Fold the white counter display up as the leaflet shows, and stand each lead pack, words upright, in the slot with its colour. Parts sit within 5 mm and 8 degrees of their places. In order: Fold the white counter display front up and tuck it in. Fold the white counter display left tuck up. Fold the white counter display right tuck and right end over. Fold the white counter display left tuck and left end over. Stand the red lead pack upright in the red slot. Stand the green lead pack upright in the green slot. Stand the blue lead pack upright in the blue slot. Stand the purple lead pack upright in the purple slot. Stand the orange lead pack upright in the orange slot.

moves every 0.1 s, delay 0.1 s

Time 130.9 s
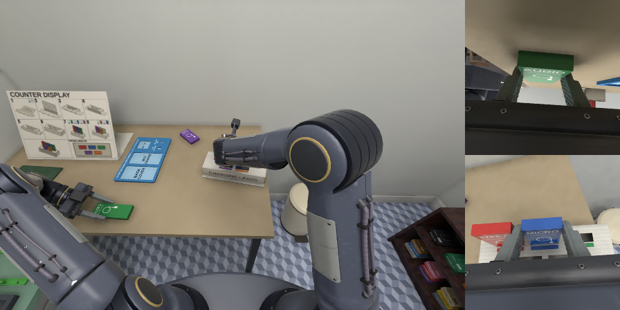C547 R505636384514567573598499482052e534546294 L388664331579561495506500600052e390579296 E502547

hold
R501501499
R501502499
hold
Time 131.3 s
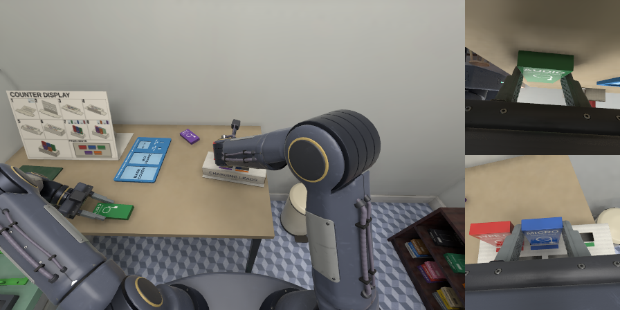C547 R505637384514567573598499482052e534546294 L388664331579562495506500600052e390579297 E502547

R501499499
hold
hold
hold
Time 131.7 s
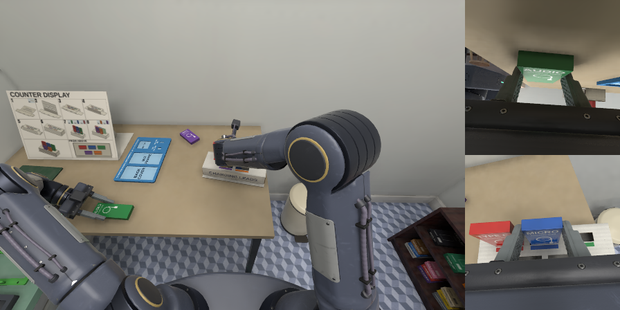C547 R505636384514567573598499482052e534546294 L388664331579561495507500600052e390579297 E502547

hold
hold
R500499499500500500514
R500499499500500500505
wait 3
